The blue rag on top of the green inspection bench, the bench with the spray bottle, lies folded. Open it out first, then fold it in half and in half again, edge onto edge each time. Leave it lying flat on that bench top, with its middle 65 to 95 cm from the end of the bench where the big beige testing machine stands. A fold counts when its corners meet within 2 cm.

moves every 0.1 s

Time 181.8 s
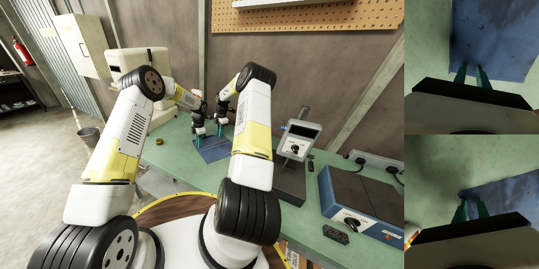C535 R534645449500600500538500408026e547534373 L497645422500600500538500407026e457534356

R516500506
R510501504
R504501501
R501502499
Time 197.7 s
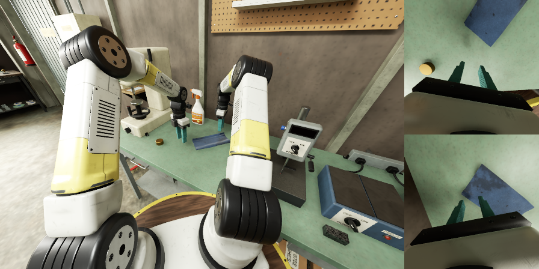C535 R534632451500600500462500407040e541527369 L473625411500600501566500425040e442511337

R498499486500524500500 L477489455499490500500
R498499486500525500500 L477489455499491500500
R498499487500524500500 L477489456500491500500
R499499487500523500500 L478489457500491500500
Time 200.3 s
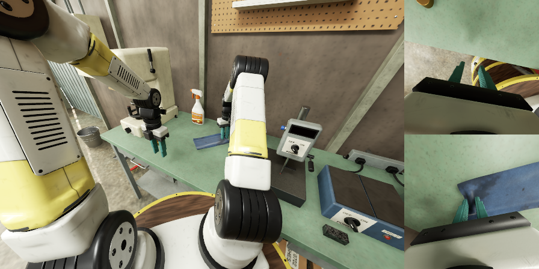C535 R541645443500600500405500467021e539527370 L453616372500600500585500448040e435493305

R500501499500500500490
R500501499500500500490
R499500498500500500495
R499500498500500500495
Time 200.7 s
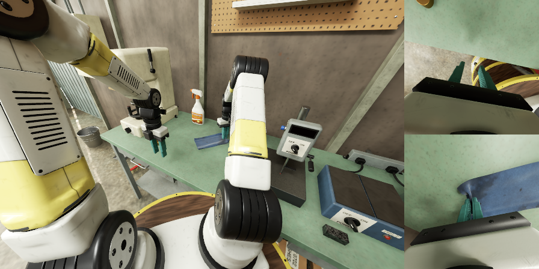C535 R541645443500600500405500467008e539527370 L453616372500600500585500448040e435493305

hold
hold
R498491498
R496481498
R495476498
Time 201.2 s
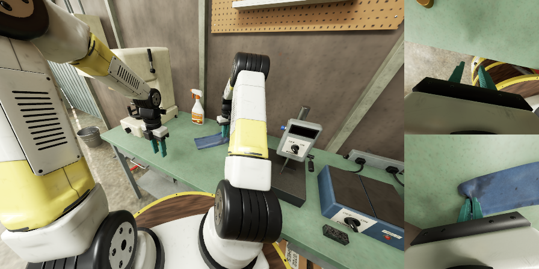C535 R540640443500600500405500467008e539525368 L453616372500600500585500448040e435493304

R495478497
R497486498
hold
hold
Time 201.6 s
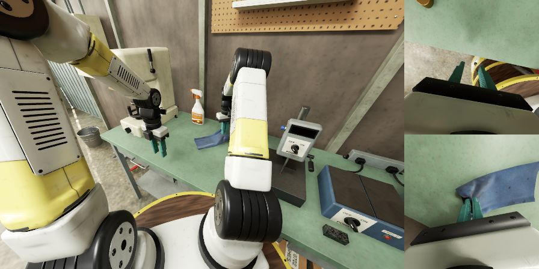C535 R539636442500600500405500467008e538522366 L453616372500600500585500448040e435493304

hold
hold
hold
R502508499
R505517500
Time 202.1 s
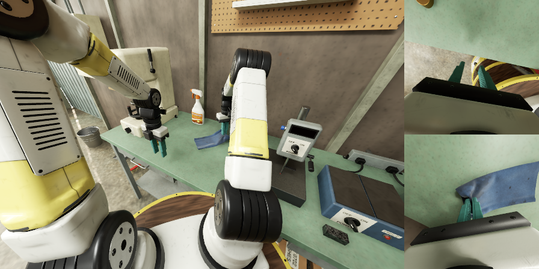C535 R539636442500600500405500467008e538523367 L453616372500600500585500448040e435493305

R505519501
R502514500
R500507499
R500502499
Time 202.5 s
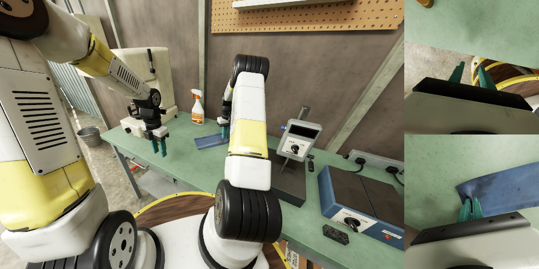C535 R541644443500600500405500467008e539526369 L453616372500600500585500448040e435493304

hold
hold
hold
R500497499501500500527
R501496499
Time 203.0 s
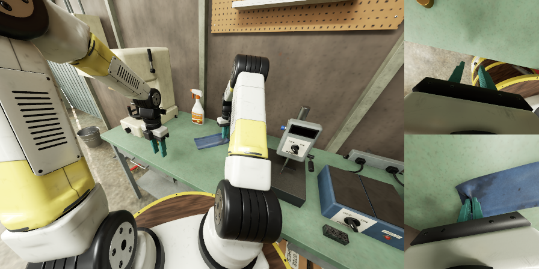C535 R541644443500600500405500467008e539526369 L453616372500600500585500448040e435493304

R502494500
R502491500
R503483500
R503478500
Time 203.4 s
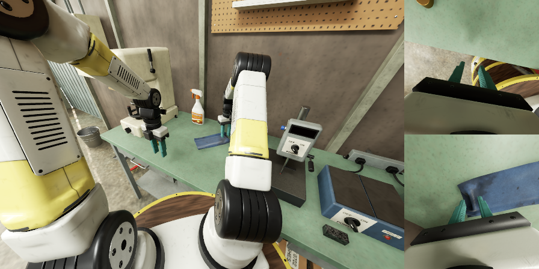C535 R542639443500600500405500467035e540524368 L453616372500600500585500448040e435493304

R502484500
hold
hold
hold
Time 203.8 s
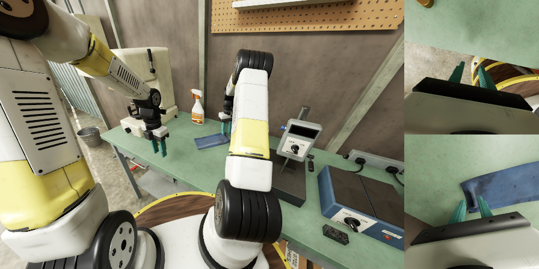C535 R543636444500600500405500467035e540523367 L453616372500600500585500448040e435493305

hold
hold
R501500499500489500531
R502500499500478500500
R504500499500472500500
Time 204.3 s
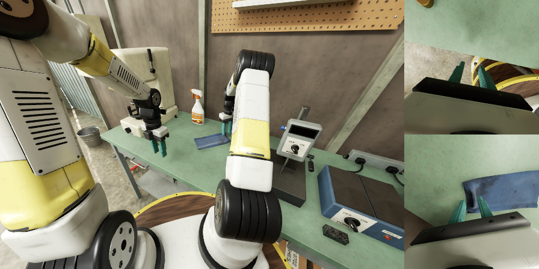C535 R543636444500600500410500457035e542523367 L453616372500600500585500448040e435493305

R503500500500470500500
R504501500500469500500
R504501500500468500500
R503500500500468500500
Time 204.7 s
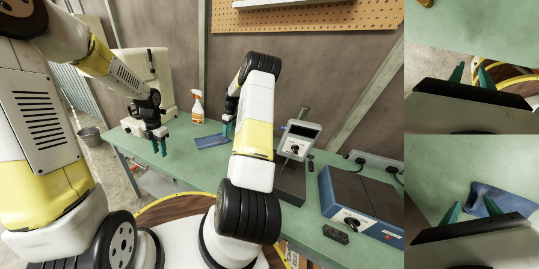C535 R545637444500600500445500417066e547525367 L453616372500600500585500448040e435493304

R503500500500469500500
R503500500501469500500
R504501499501469500500
R504501499500469500500
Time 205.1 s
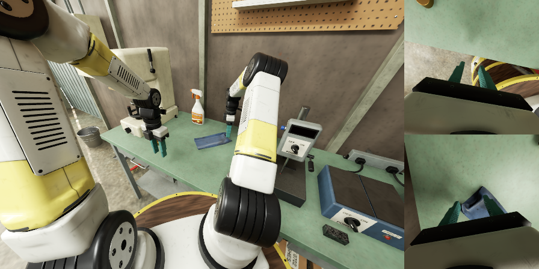C535 R547637444500600500490500400066e551526367 L453616372500600500585500448040e435493304

R503503500500469500500
R502510499500474500500
R501516499500480500500
R500516499501489500500
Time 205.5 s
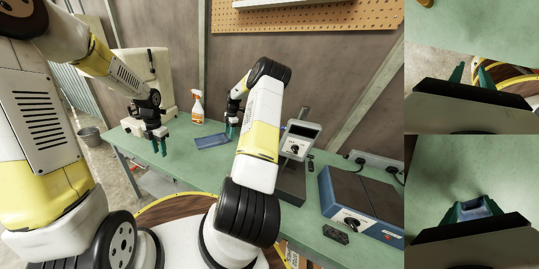C535 R548642445499600500530500405066e555530368 L453616372500600500585500448040e435493305

R500513499
R500506499500500500500
hold
hold
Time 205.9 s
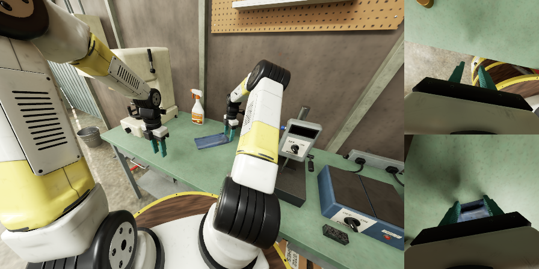C535 R548645445499600500533500406065e556532369 L453616372500600500585500448040e435493305

hold
R498501501500500499522
R498501503
R498501504
R498501503
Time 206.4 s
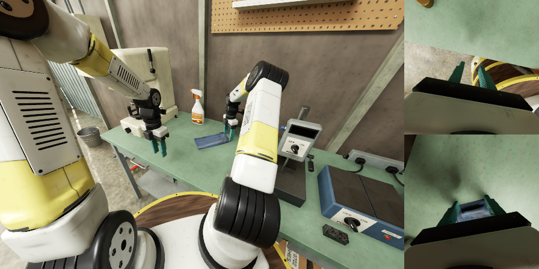C535 R548645447500600500533500406081e555533370 L453616372500600500585500448040e435493305

R498501501
hold
hold
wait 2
R499495498500498500500
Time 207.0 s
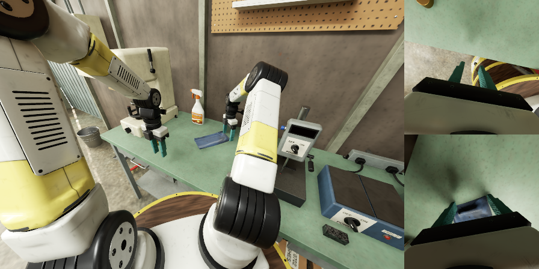C535 R547645447500600501534501406087e555533370 L453616372500600500585500448040e435493305

R499490499500495500500
R499488501
R499489502500499500500
R499493501
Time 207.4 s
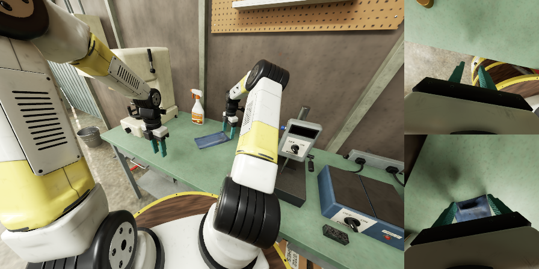C535 R547641448500600501538501407087e555532369 L453616372500600500585500448040e435493305

R499497500
hold
hold
R499499501501500500477
R498499503
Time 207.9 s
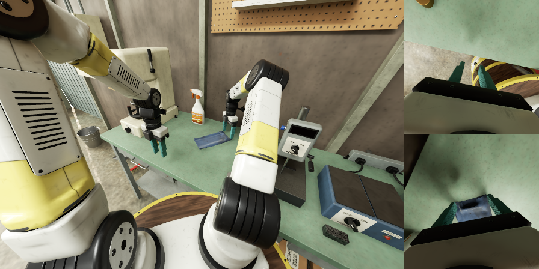C535 R547641448500600501538501407087e555532369 L453616372500600500585500448040e435493304

R499501502500500500500
R499503500
R499506500
R499509499
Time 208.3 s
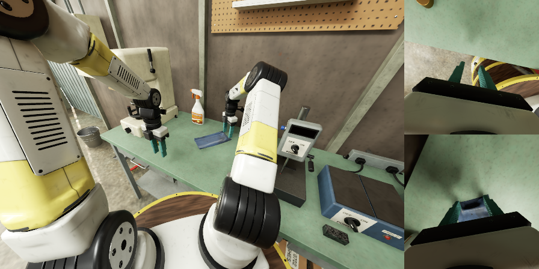C535 R547643449500600501538501407064e554533370 L453616372500600500585500448040e435493304

R500509499
R500507499
hold
hold
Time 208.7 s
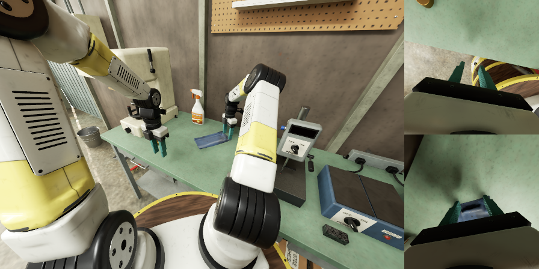C535 R547645450500600501538501407065e555535371 L453616372500600500585500448040e435493305

hold
R499503500500500500521
R499503501
R499502500501500500500
hold
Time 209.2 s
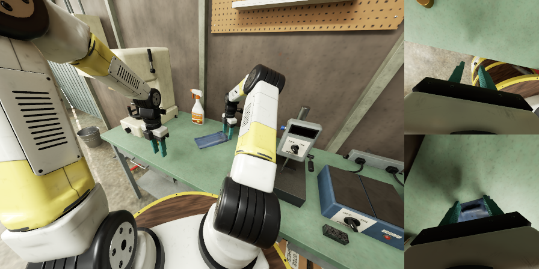C535 R547645450500600501538501407065e554535372 L453616372500600500585500448040e435493305

hold
hold
hold
hold
R499489498500504500500
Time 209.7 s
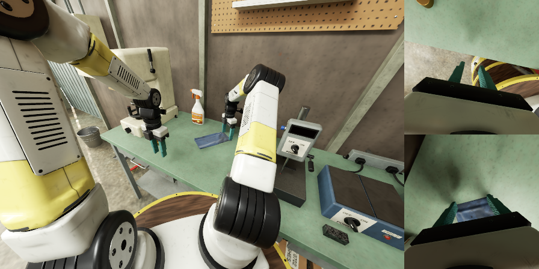C535 R546645450500600501538501407084e554535372 L453616372500600500585500448040e435493305

R499477498499511500500
R497478498499521500500
R496487497499531500500
R495493497500535500500
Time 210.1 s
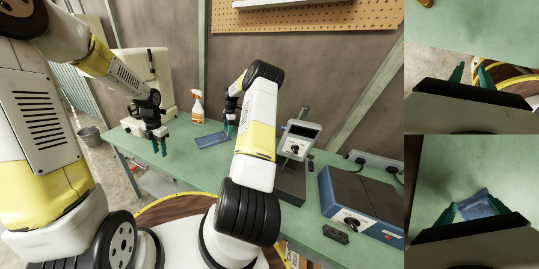C535 R545638450500600500507500400086e551531370 L453616372500600500585500448040e435493305

R496495497500535500500
R495496496500535500500
R495496496500535500500
R495496497500535500500
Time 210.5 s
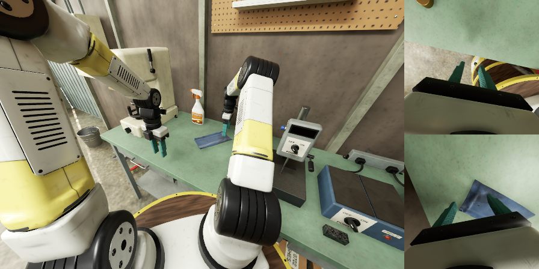C535 R544636449500600500454500411086e546528369 L453616372500600500585500448040e435493304

R495496497500535500500
R496496497500534500500
R496496497500532500500
R496497497500526500500
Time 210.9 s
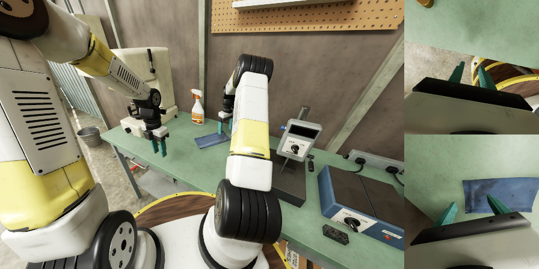C535 R542635448500600500416500446086e541526369 L453616372500600500585500448040e435493304

R497497497500519500500
R498498498500510500500
R500499499
hold
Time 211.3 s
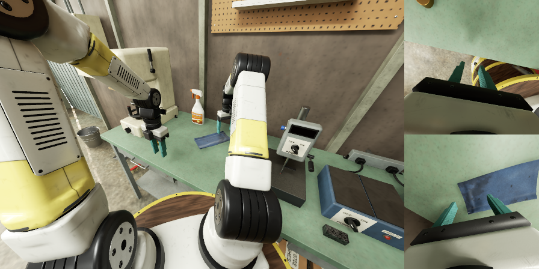C535 R541634447500600500407500462086e539525369 L453616372500600500585500448040e435493305

hold
R500501500500498500460
R501505502500496501460
R502511502500497501460
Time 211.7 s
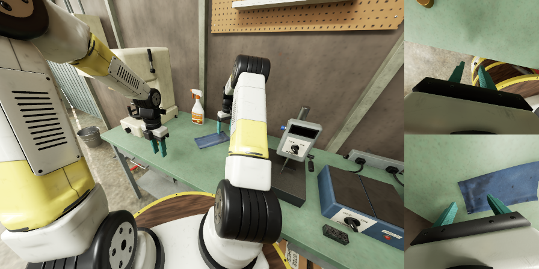C535 R541636448499600500409499459086e540527370 L453616372500600500585500448040e435493305

R503515500
R502517499500500500460
R501517499500500500472
R500514500
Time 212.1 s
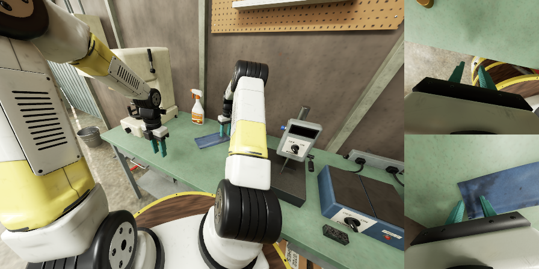C535 R542644449499600499409499459046e541531372 L453616372500600500585500448040e435493304

R499510499
hold
R500502498
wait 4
R501501499500500499490
R502501499500500499490
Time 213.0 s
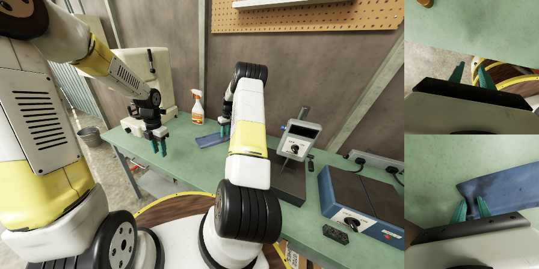C535 R542645449499600500409499459031e541532373 L453616372500600500585500448040e435493305

R502501499500500500490
hold
R501501498500500499490
R500501498500500499490
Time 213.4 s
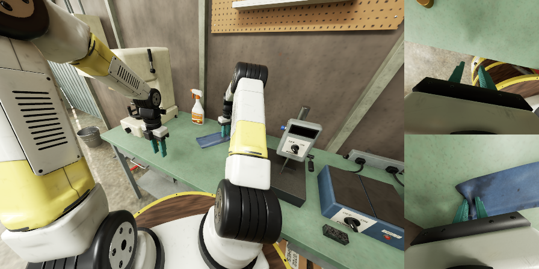C535 R542645449499600499409499459021e541532373 L453616372500600500585500448040e435493305

R500501499500500500490
hold
hold
R501501498500500499494
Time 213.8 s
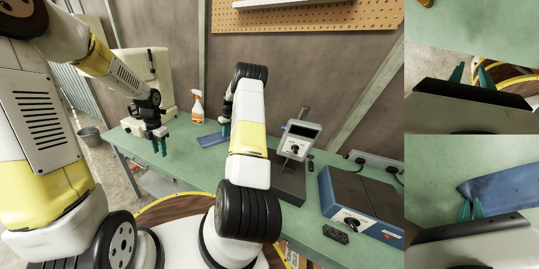C535 R542645449498600499409498459012e541532373 L453616372500600500585500448040e435493305

R500501498500500499494
hold
hold
R499491497
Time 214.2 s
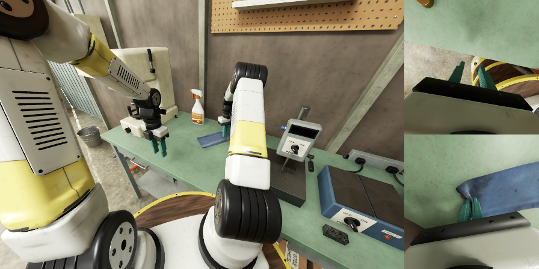C535 R543645449499600499409499459006e541532373 L453616372500600500585500448040e435493305

R497481497501500499500
R495475497
R495477496
R497486498
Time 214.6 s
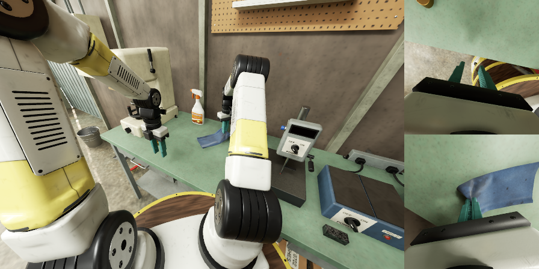C535 R541636448500600501409500459005e540526370 L453616372500600500585500448040e435493305

R499495499500500500490
hold
hold
hold
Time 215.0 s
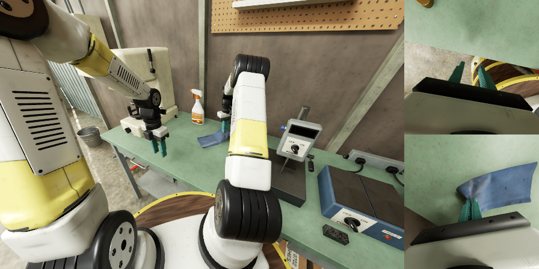C535 R541636448500600500409500459004e539526369 L453616372500600500585500448040e435493304

hold
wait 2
Re505504502
Re510505502
Re511505502
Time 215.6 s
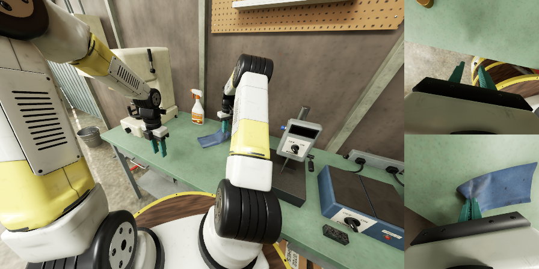C535 R541636448500600500409500459004e542526369 L453616372500600500585500448040e435493304

R497497497501500499500
R489488494503500494500
R482481491505501489500
R478480489506501485500
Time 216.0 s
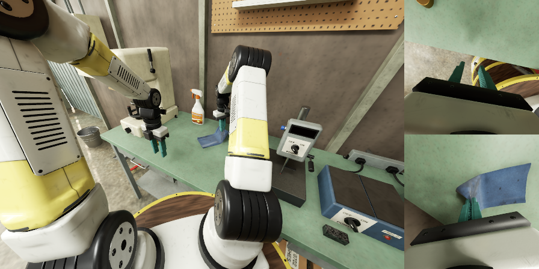C535 R536630445511599506409513460004e537521365 L453616372500600500585500448040e435493305

R477483488507500483500
R476488488507500483500
R477494488507501483500
R477501489507501483500
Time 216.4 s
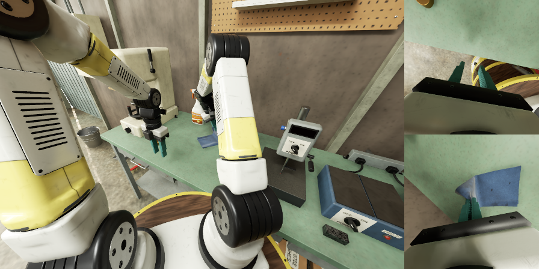C535 R525627441536592516416539463004e519514359 L453616372500600500585500448040e435493305

R477507488507500483500
R476513487508500482500
R476517488508501483500
R477519489506501485500
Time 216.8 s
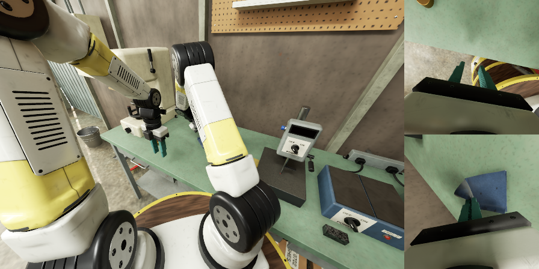C535 R515633436558578525429563469004e496518357 L453616372500600500585500448040e435493305

R480520489505500488500
R485517492503500493500
R492513495501500497500
R497507497
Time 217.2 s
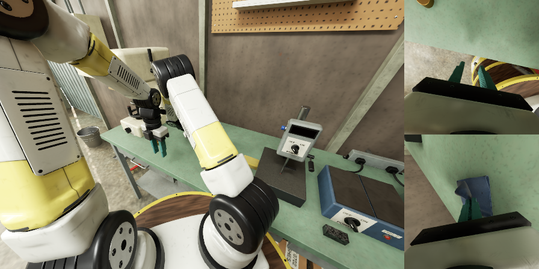C535 R509640433565571528435571472004e482526357 L453616372500600500585500448040e435493305

hold
hold
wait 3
R502499499
hold
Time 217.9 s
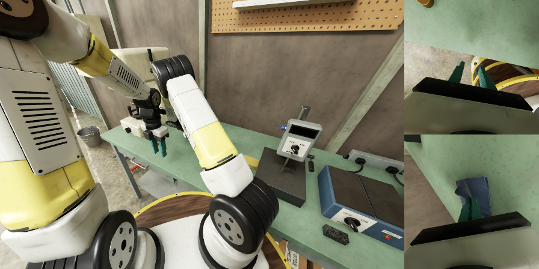C535 R509640433565571528435571472004e482526357 L453616372500600500585500448040e435493305

hold
R501499500501500500540
R501499500501500500540
R501500499500500500540
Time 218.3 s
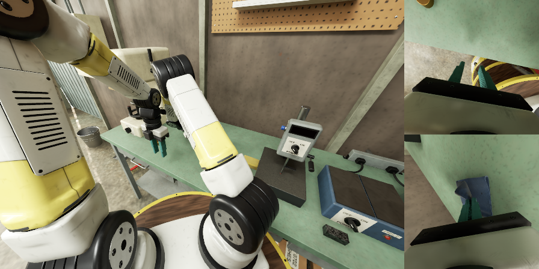C535 R509640433565571528435571472004e482526357 L453616372500600500585500448040e435493305

R500500499500500500540
R500499499500500500540
hold
hold
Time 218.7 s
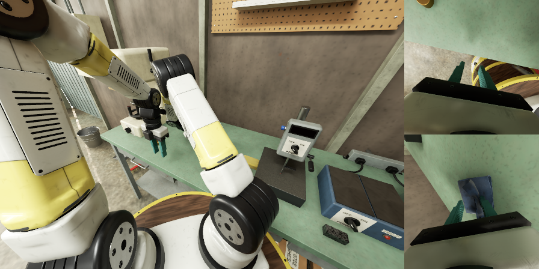C535 R509639434565571528435571472046e482526357 L453616372500600500585500448040e435493305

R498499498499500503500
R494495496497500507500
R495494495495500512500
R496496497493500516500
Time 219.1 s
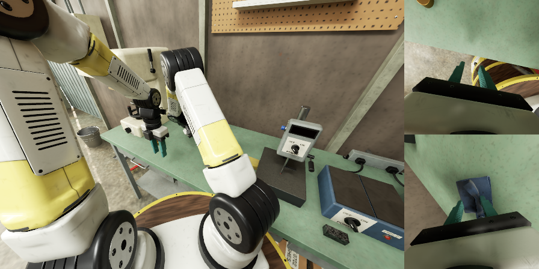C535 R507638432555580524426560468048e488521357 L453616372500600500585500448040e435493305

R497498498491500519500
R497499498491500521500
R497499498491500521500
R497500498491500521500
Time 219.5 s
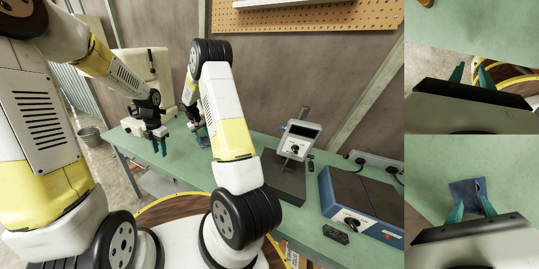C535 R506638432528595512413530462048e508516359 L453616372500600500585500448040e435493305

R498501498492500520500
R499501499493500518500
R498501499494500515500
R499501499495500511500
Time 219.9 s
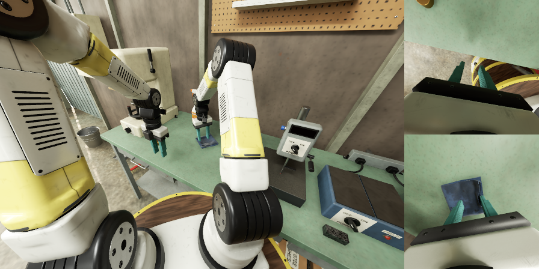C535 R505638431504600502408504460048e524517363 L453616372500600500585500448040e435493305

R499500498497500507500
hold
R500499499
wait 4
R499500499
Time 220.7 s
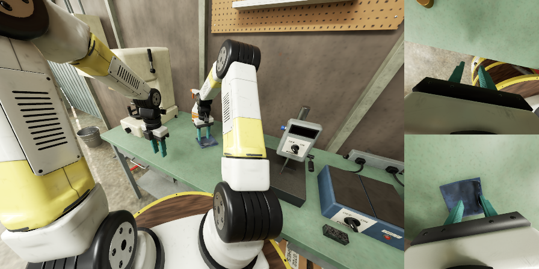C535 R505639431500600500408500460048e528518364 L453616372500600500585500448040e435493305

hold
hold
R490502495
R481504492
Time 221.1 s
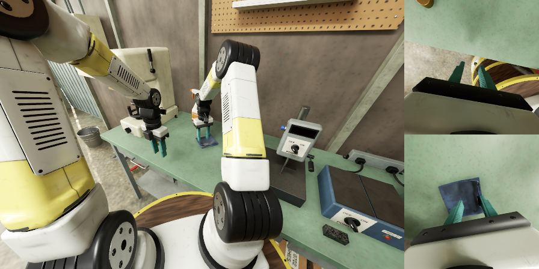C535 R503639431500600500408500460048e527518364 L453616372500600500585500448040e435493305

R478506491
R479506491
R482507492
R485507493
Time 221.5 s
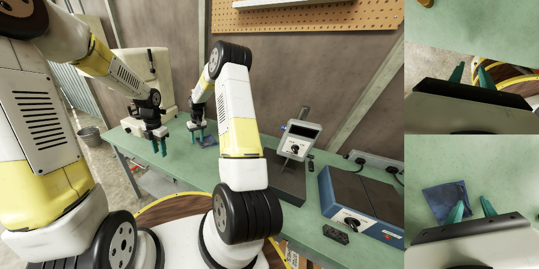C535 R494642427500600500408500460048e521519364 L453616372500600500585500448040e435493305

R491507495
R495504497
R498493498
R501481499
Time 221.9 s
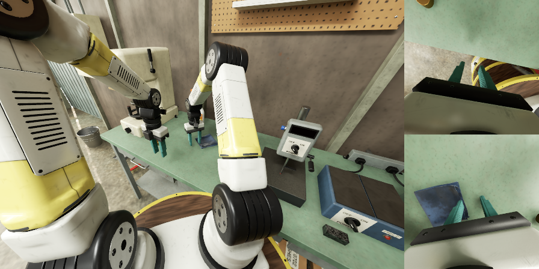C535 R491643426500600500408500460048e520519364 L453616372500600500585500448040e435493304

R508474502
R514472503
R514475503
R511481503
